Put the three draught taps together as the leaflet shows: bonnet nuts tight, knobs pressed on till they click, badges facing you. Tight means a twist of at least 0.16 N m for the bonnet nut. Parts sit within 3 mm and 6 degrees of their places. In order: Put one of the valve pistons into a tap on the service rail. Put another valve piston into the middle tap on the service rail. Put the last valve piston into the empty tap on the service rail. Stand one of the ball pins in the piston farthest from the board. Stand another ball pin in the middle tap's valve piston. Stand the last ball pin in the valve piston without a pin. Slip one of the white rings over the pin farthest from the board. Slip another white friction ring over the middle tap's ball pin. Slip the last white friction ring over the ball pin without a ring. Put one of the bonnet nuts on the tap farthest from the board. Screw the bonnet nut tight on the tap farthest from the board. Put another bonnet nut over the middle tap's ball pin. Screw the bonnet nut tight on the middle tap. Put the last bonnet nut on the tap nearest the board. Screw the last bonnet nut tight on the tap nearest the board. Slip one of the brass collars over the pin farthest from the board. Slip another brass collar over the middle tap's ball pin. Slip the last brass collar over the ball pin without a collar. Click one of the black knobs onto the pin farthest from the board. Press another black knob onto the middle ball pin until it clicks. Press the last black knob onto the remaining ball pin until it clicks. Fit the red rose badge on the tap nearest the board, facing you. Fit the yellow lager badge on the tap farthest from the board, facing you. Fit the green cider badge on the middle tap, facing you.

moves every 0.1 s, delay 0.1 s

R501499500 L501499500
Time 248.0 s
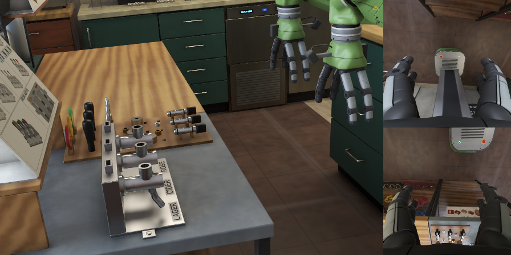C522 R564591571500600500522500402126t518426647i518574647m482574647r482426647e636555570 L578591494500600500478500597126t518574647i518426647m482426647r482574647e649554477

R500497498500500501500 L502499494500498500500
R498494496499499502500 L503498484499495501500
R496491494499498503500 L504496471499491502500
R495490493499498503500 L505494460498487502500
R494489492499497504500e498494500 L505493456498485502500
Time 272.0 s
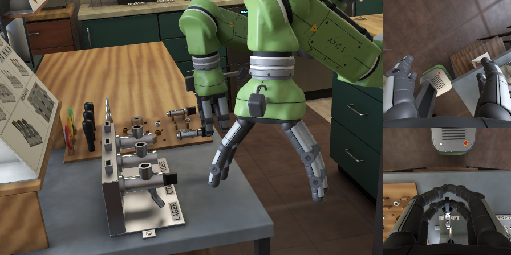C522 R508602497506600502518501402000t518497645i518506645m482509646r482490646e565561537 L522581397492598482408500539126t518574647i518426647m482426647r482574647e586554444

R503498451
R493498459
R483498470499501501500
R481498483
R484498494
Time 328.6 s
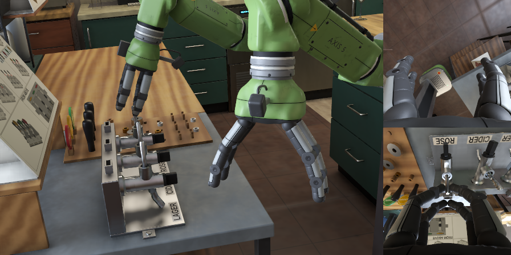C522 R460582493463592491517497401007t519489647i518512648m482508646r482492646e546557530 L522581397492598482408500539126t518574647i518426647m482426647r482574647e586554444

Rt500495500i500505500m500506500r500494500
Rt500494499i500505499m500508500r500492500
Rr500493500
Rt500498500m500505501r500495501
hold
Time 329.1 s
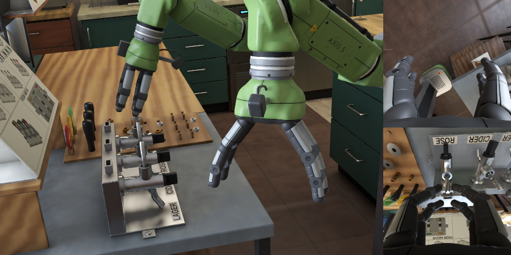C522 R460582493463592491517497401019t519483646i518518647m482517646r482483646e546557530 L522581397492598482408500539126t518574647i518426647m482426647r482574647e586554444

hold
R501492501
R501486501
R501490500
R501496500
hold
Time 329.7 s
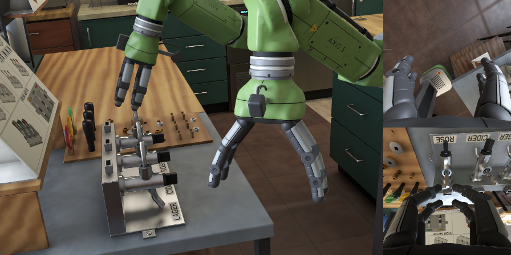C522 R460578493463592491517497401019t519483647i518518647m482517647r482483647e544556530 L522581397492598482408500539126t518574647i518426647m482426647r482574647e586554444

hold
Rt500499500r500499500
Rt500491502i500508502m500508502r500492502
Rt500473505i500526505m500526505r500474505
Rt500456503i500543503m500544503r500456503
Rt500458498i500545497m500546497r500454497
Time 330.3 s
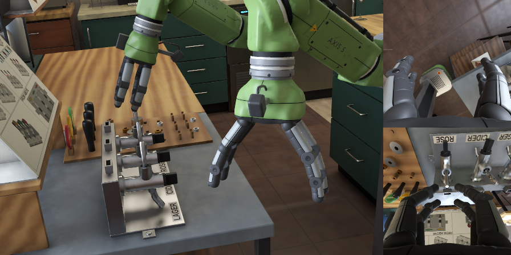C522 R460578493463592491517497401055t519463651i518535651m482534651r482466651e544556530 L522581397492598482408500539126t518574647i518426647m482426647r482574647e586554444

Rt500474496i500531495m500532495r500469495
Rt500485496
Rm500505498r500494498
Rm500501499r500498499
R501498501t500500499
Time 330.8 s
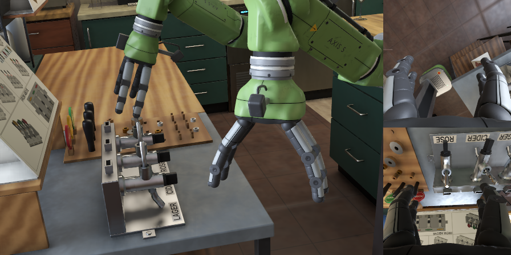C522 R460578493463592491517497401126t519425647i518573647m482573647r482427647e544556530 L522581397492598482408500539126t518574647i518426647m482426647r482574647e586554444

R502490503t500501500
R504482506t500504500i500498500m500498500r500503500
R509487513501500498500t500509500i500492500m500492500r500508500
R513497521501500496500t500512500i500489500m500489500r500511500
R515506524501500496500t500510499i500490499m500490499r500511499
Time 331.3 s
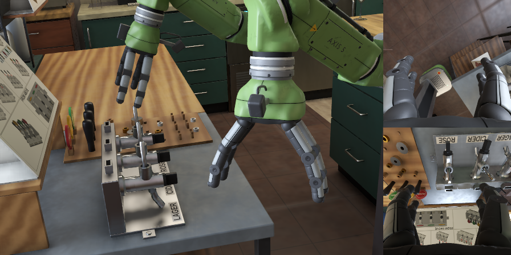C522 R462573495463593491517498401124t519430647i518570647m482570647r482430647e544554530 L522581397492598482408500539126t518574647i518426647m482426647r482574647e586554444

R515511523501500496500t500508500i500490499m500490499r500510499
R514513523501500496500t500506500i500490500m500489500r500511500
R514512523501500496500t500505500i500488500m500488500r500512500
R514513522501500496500t500506500i500488500m500488500r500512499
R514513522501500496500t500507500i500489496m500488495r500512494
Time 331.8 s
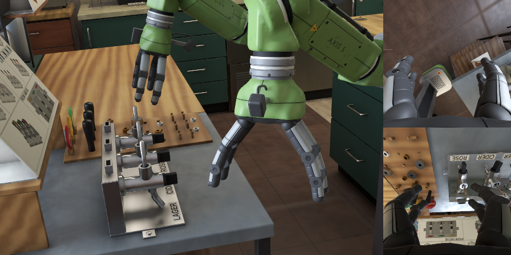C522 R470579510471595493517498401089t519445647i518550647m482550647r482451647e552558538 L522581397492598482408500539126t518574647i518426647m482426647r482574647e586554444

R515512522501500496500t500508500i500488490m500488489r500513488
R515512523502500496500t500508499i500487485m500487485r500512486
R514513523502500496500t500509495i500489488m500489489r500511490
R514513522501500496500t500509491i500490493m500490494r500510495
R514513522501500496500t500510488i500490498m500490498r500510498
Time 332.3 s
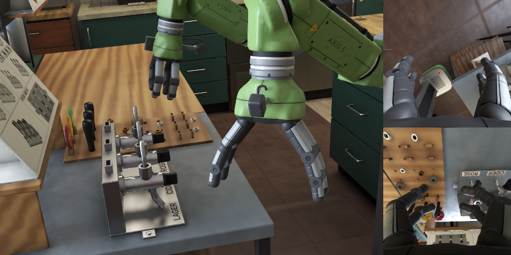C522 R478586522478597495517499401055t519459643i518530631m482530631r482471631e559561543 L522581397492598482408500539126t518574647i518426647m482426647r482574647e586554444

R514512522501500496500t500511489i500489500m500493500r500505500
R515513522501500496500t500509493i500495500m500495500r500505500
R515514522501500496500t500508497i500496500m500495500r500505500
R514515521502500496500t500507499r500504500
R512517520502500496500t500506500m500498500
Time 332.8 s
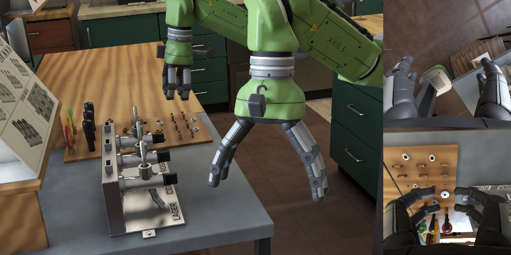C522 R485594534485599496517499402029t519474631i518519631m482519630r482481630e565563547 L522581397492598482408500539126t518574647i518426647m482426647r482574647e586554444

R511521518501500497500t500505500
R510524515501500497500t500504500
R508530512t500501499i500496499m500497499r500503499
R506533509t500501500i500499500m500500501r500500501
R504526505t500501500m500500501r500499500
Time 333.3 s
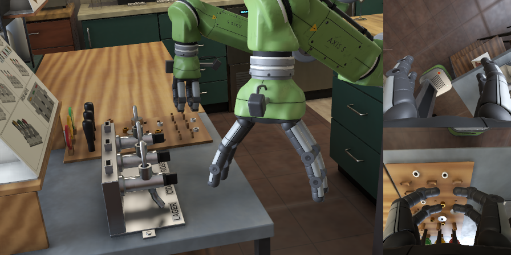C522 R490608543491600498518500402021t519480630i518517630m482517630r482483630e571567549 L522581397492598482408500539126t518574647i518426647m482426647r482574647e586554444

R503517502i500502500m500501500r500499500
R502508501
R501502500i500501500
hold
hold
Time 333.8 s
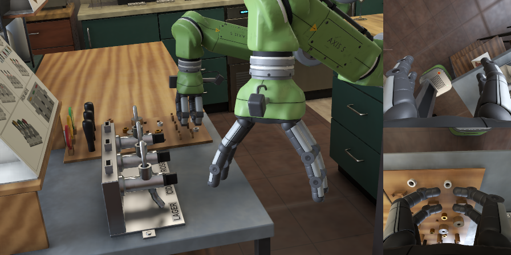C522 R491615543490600498518500402021t519482630i518518630m482518630r482482630e572568549 L522581397492598482408500539126t518574647i518426647m482426647r482574647e586554444

R501506500500501500500
R501513499
R501514499
R501512500
R501507500
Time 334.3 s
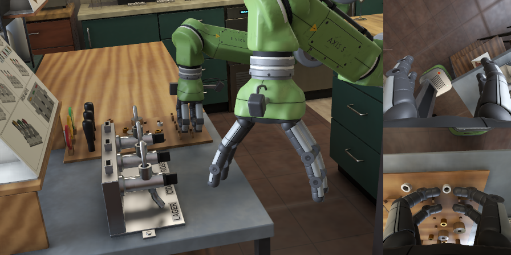C522 R491620543490600498517500401021t519482630i518518630m482518630r482482630e573569549 L522581397492598482408500539126t518574647i518426647m482426647r482574647e586554444

hold
hold
Rt500503500i500498500m500498500r500503500
Rt500505500i500496500m500495500r500505500
hold
Rt500503501i500496501m500495500r500505500
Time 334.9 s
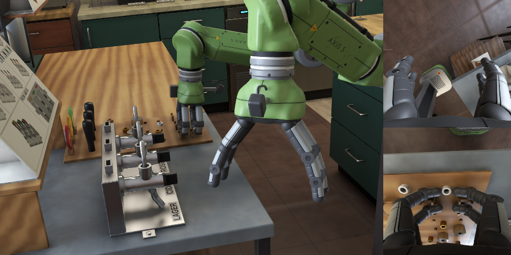C522 R491621543490600498517500401014t519485630i518515630m482515630r482485630e573569549 L522581397492598482408500539126t518574647i518426647m482426647r482574647e586554444

Rt500498501i500501501m500495500r500505500
Rm500495500r500505500
Rm500495500r500505500
Rm500495500r500505500
Rt500500501i500500501m500499500r500501500
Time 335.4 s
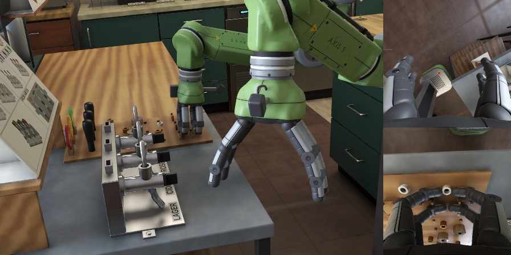C522 R491621543490600498517500401014t519485630i518515630m482508630r482492631e573569549 L522581397492598482408500539126t518574647i518426647m482426647r482574647e586554444

Rt500503500i500496499m500497498r500503498
Rt500506498i500491497m500493495r500507495
Rt500507497i500489495m500490494r500510494
R501499500m500491495
R501490500t500507497m500491495
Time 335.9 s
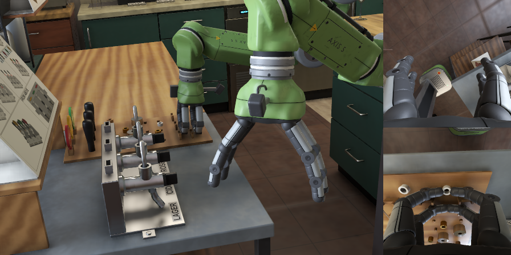C522 R491621543490600498517500401010t519487630i518513630m482506629r482494629e573569549 L522581397492598482408500539126t518574647i518426647m482426647r482574647e586554444

R500479498
R497471487
R494467474i500490495
R491470463
R489476456
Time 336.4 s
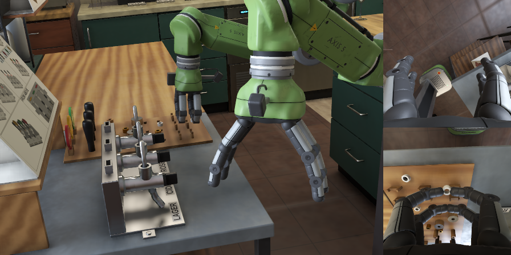C522 R489608535490599499517500401010t519487630i518513630m482506629r482494630e568566547 L522581397492598482408500539126t518574647i518426647m482426647r482574647e586554444

R488479453
R488479452
R489478453
R489478453
R489478453
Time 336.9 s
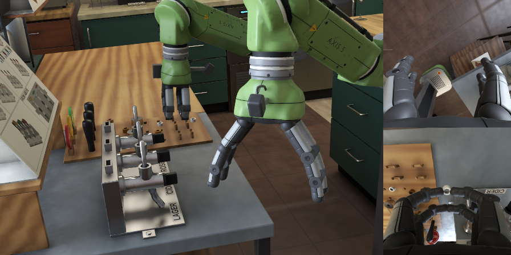C522 R483596509490600499517501401010t519487630i518513630m482506629r482494630e554560536 L522581397492598482408500539126t518574647i518426647m482426647r482574647e586554444

R489479453
R489478454
R489478454
R489478454
R489479454
